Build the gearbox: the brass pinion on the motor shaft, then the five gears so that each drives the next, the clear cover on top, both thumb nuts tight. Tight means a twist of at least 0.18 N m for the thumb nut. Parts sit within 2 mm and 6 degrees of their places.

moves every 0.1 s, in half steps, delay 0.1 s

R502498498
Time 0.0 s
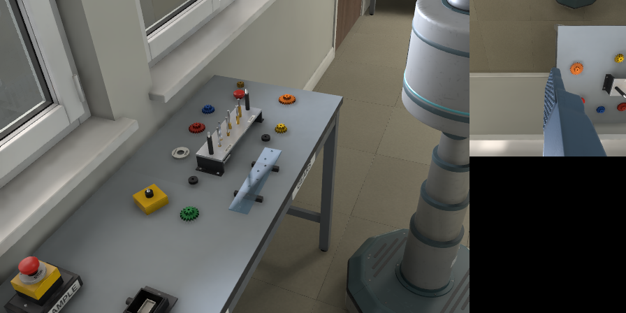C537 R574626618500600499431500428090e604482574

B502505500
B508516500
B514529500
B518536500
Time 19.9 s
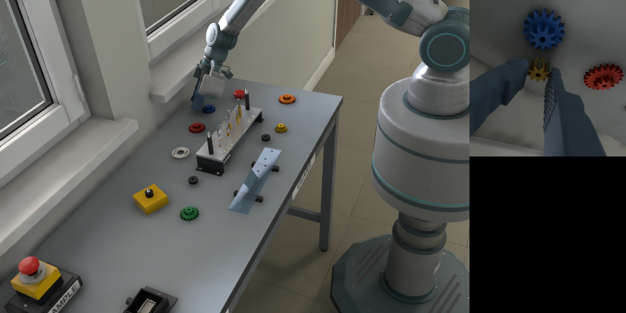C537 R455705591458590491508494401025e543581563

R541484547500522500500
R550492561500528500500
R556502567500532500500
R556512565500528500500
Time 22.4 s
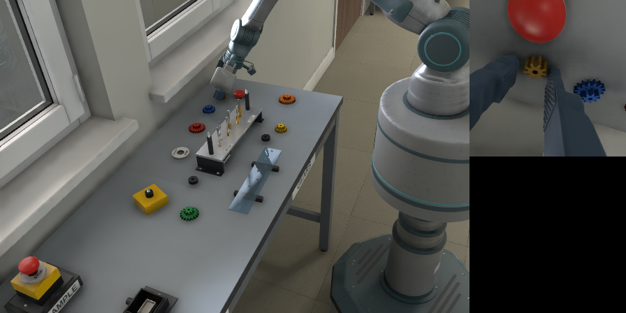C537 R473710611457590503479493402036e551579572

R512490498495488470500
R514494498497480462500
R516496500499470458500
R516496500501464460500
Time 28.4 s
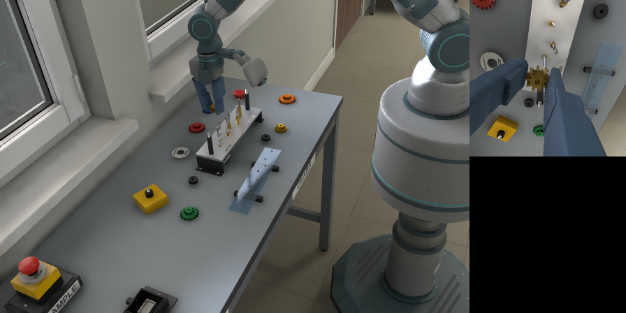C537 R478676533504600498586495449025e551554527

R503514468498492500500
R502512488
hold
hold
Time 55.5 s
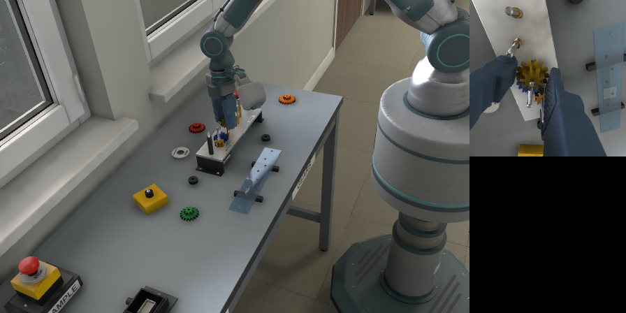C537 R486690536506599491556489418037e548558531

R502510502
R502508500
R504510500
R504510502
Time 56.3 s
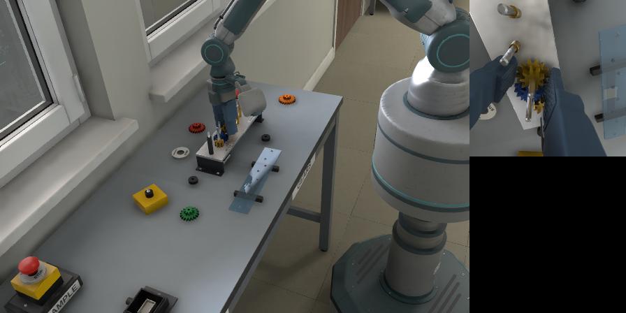C537 R486695536506599491556489418037e546561531

R502508502
hold
hold
R504500500500500500510
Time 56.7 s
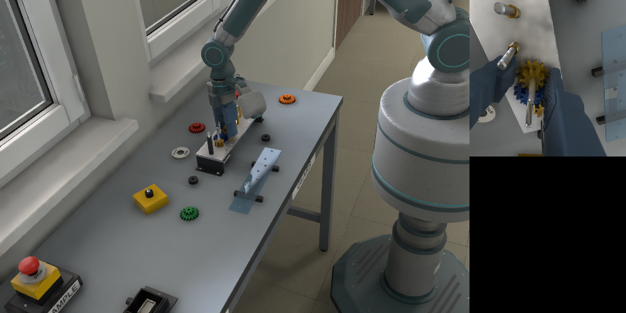C537 R486697536506599491556489418037e545562531

R504498500500500500507
hold
hold
R502494500
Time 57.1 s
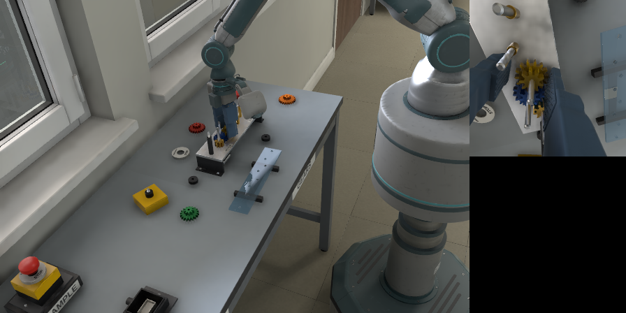C537 R486697536506599491556489418044e545562531

hold
R504492498
R504490498
R504478498
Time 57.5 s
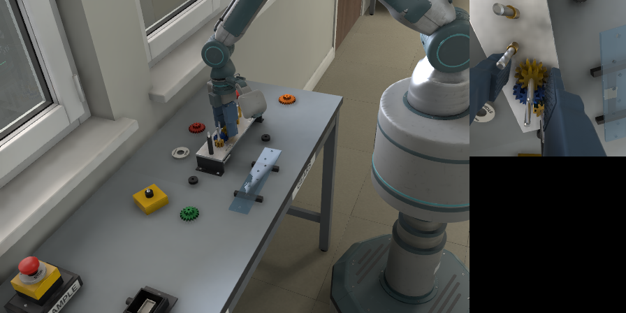C537 R486697536506599491556489418044e545562531

R504466498
R504450498
R504442500
R502436500
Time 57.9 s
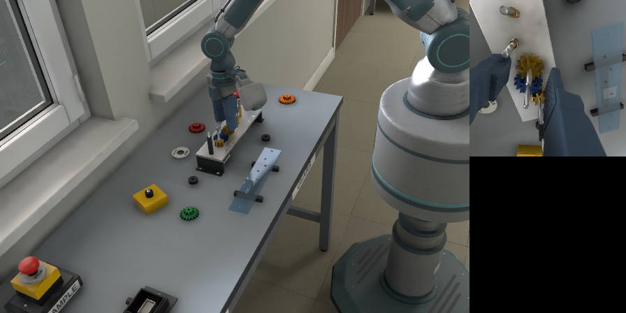C537 R486689536506599491556490418044e548558530

R500438502
R492446510
R483458524500500500520
R465476543500496500500
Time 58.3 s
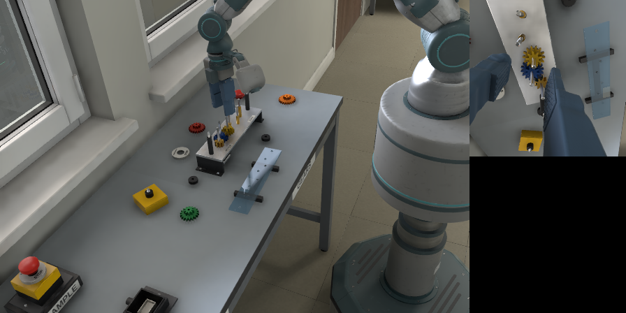C537 R485678537506599492556490418044e553552530

R452492559500490500500
R442508572500488500500
R440518576500486500500
R442536572502486502500
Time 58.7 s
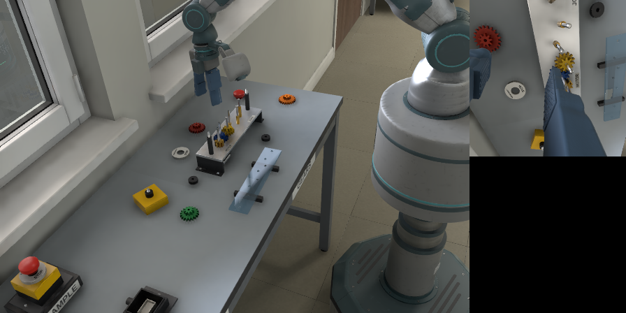C537 R476677548507599491560489421064e548559535

R448554563502486502500
R459572549502486502500
R471584535500486502500
R485586520500488502500
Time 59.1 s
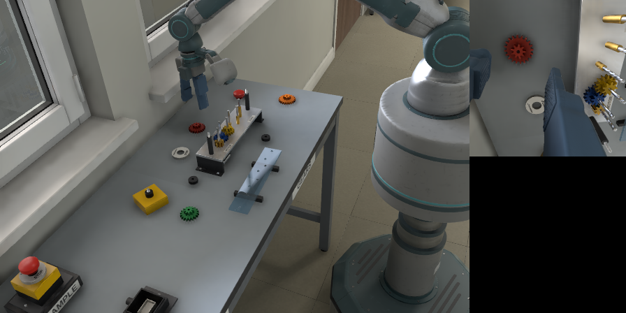C537 R465687561508599492568489428064e539575543

R494578510502490502500
R500556502502494502500
R502536498
R502516500
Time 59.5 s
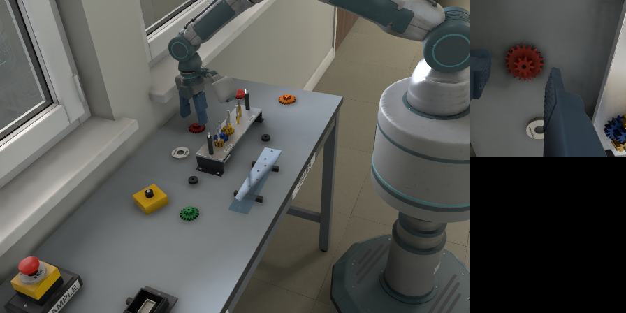C537 R462704564508599493573489433064e533587546

hold
hold
hold
R504500500500498502500
R504504500500494502500
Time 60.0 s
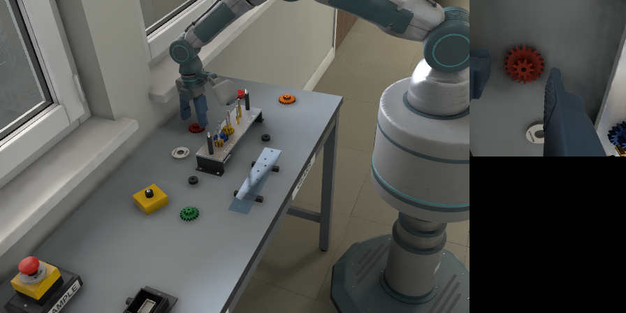C537 R462706564508599493573489433064e533588546

R504506500500494500500
R504508502500494500500
R504510502500494500500
R506508502500494500500
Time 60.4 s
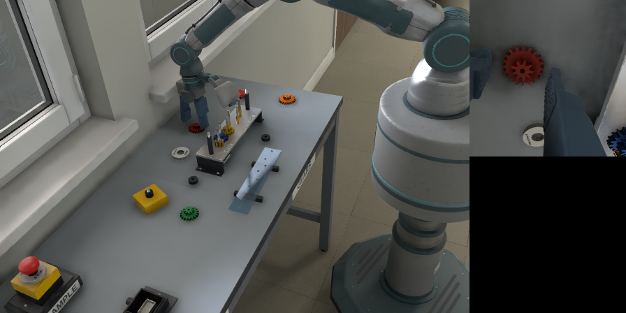C537 R463708564508599493576490435064e532589546

R504508502
R502508502500498502500
R500510502500498502496
R500508500
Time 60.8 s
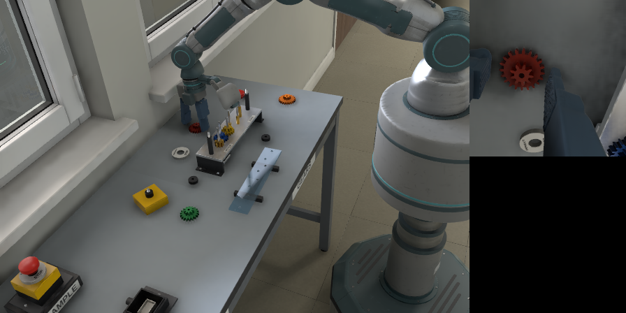C537 R463710565508599494578490438064e532590546

R500506502
R502502502
hold
hold
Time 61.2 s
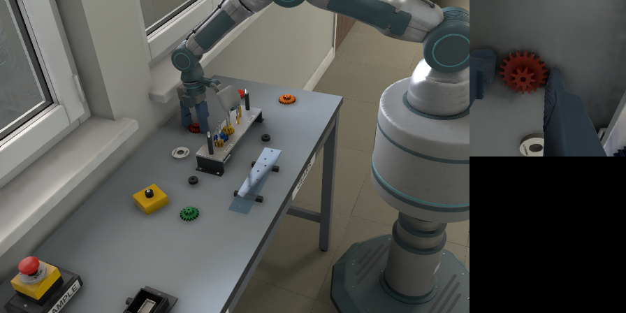C537 R462712565508599494578490439060e531592546

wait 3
R502498500
R502500500
hold
hold
R502500500500500500496
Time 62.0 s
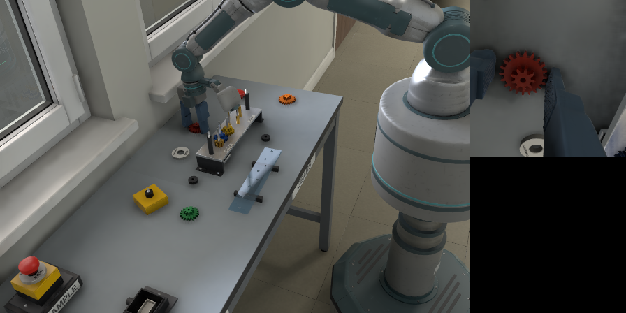C537 R462713565507600494578490439060e531592546

R500498500500500498487
hold
hold
R504500498498500500500
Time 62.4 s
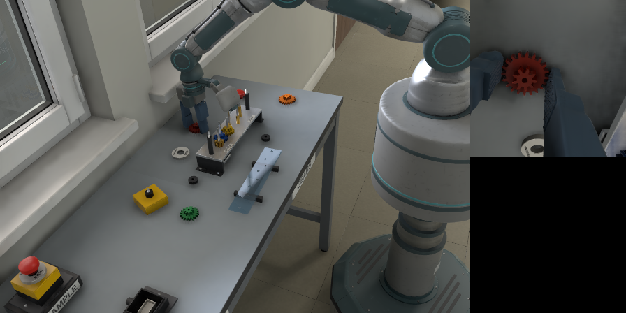C537 R462712566508600494578490439053e531592546

R504500498498500500492
hold
hold
R504480498
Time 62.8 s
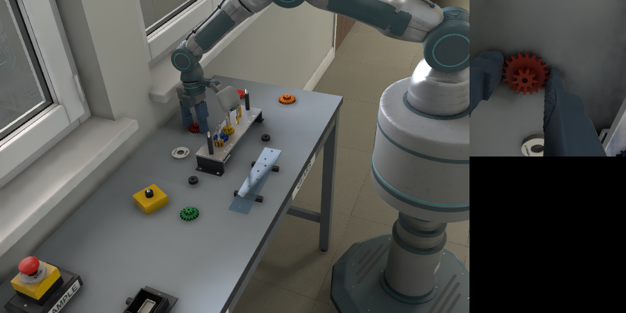C537 R462713566507600494578491438052e531592546

R504458498
R506426500500498500500
R512408496500496500500
R520392489500494500500
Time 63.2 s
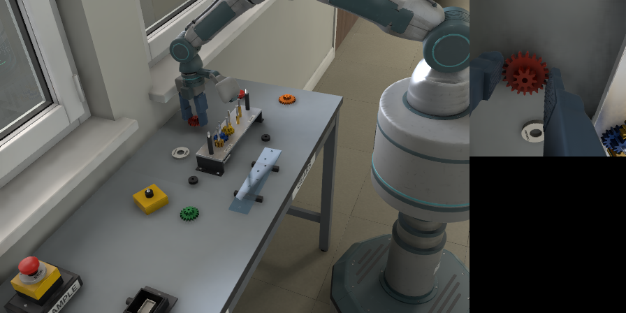C537 R463703565508600494579490439052e533587546

R532390481500494498500
R549400469500494498500
R567416456500494498500
R583442446500494500500
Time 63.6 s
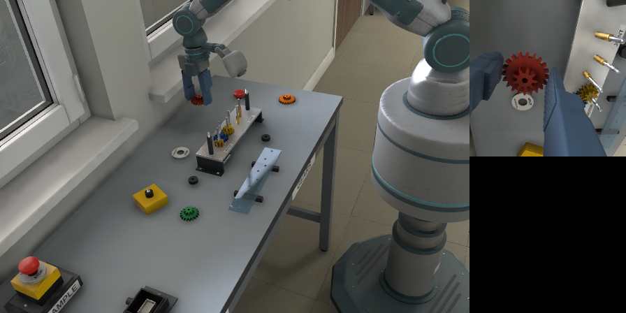C537 R470682560508600494581490443052e542570542

R590466442500494498500
R587494444498494498500
R571512454498496498500
R545526471
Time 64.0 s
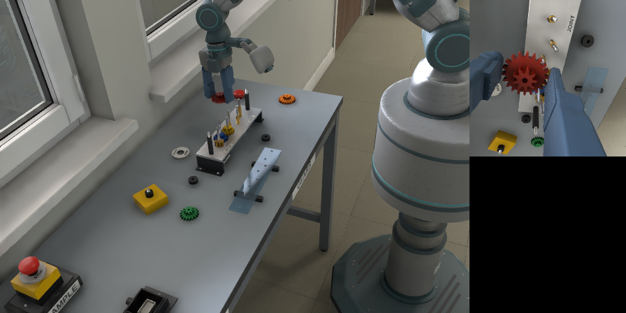C537 R487677548508600495584491446052e553553535

R520528487500498498500
R506518498
R502506500
hold
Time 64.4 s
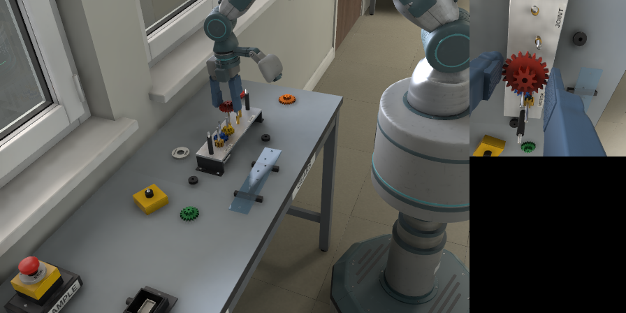C537 R490682546509599495584490447052e554553534

hold
R502500500
R502504500500502500500
R502508500
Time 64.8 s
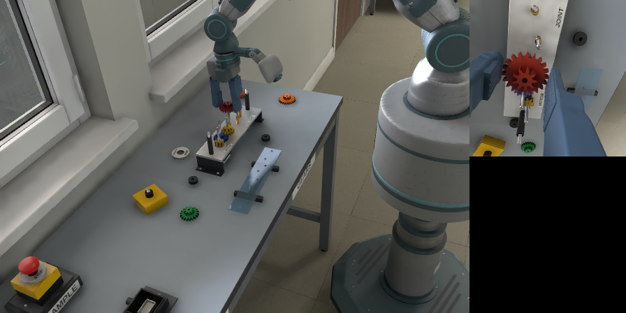C537 R490682546509599495584490447052e553553534

R502508500
R502508502
R504510502
R504510500
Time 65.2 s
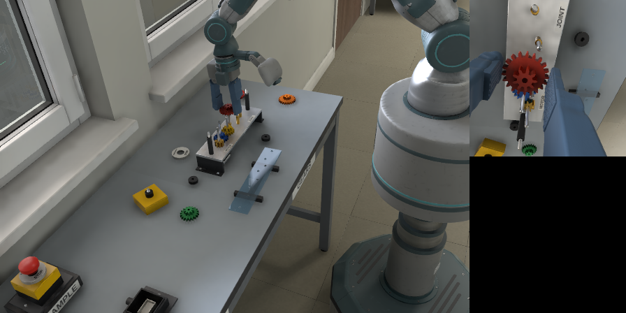C537 R490684546509599495584490446052e552554534

R504510500
R504510500
R504510500
R504510500
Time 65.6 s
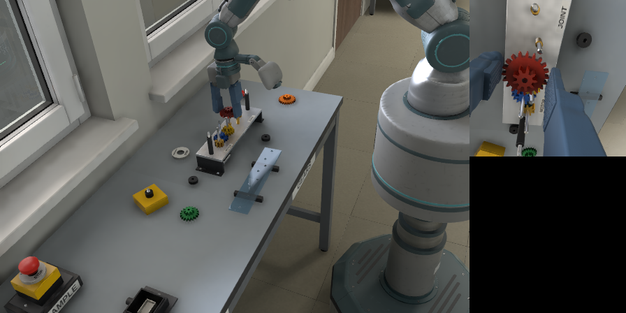C537 R490687546509599495584490446052e551555534

R504508500
R504508500
R504510500
R504510500
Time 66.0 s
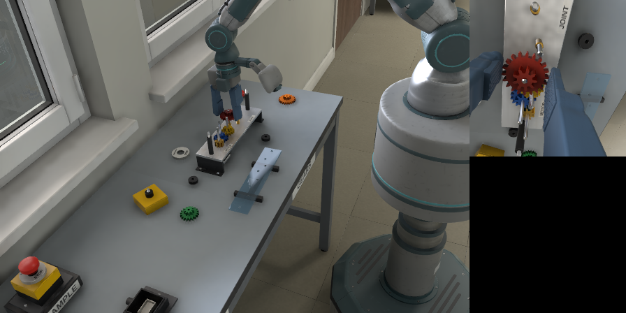C537 R490690546509599495584490446052e550557534

R504510500
R504510500
R504510500
R504510500
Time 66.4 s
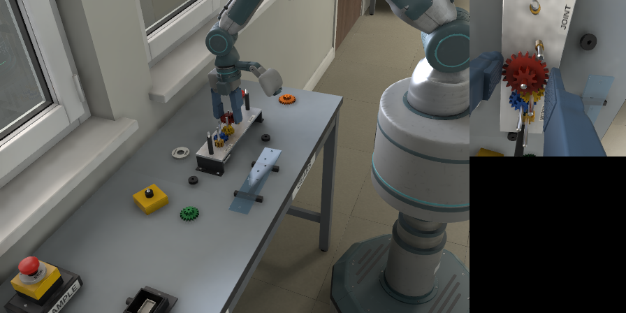C537 R490692546509599495584490446052e549558535

R504508500
R504508500
R504508500
R504506500
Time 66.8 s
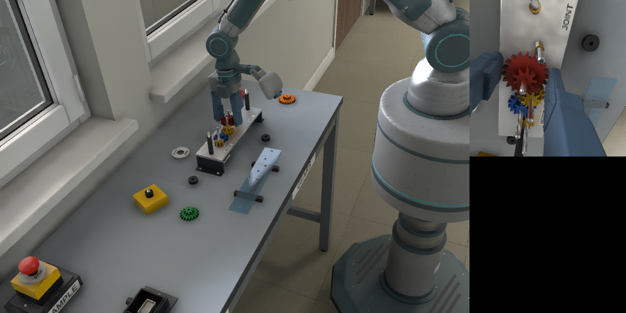C537 R490695546509599495584490446052e548559535

hold
hold
R504500500498500500510
R504498500498500500507
hold
